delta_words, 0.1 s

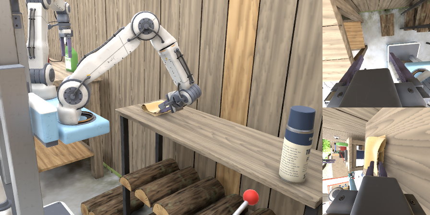R 8 392 1220, -42 49 76, 33 87 -37, 13. L -525 212 1621, 0 100 0, 64 0 -77, 80. Camera 421, 0 30 95, 100 -1 0

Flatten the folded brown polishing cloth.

R right 17 up 8 near 30 L right 0
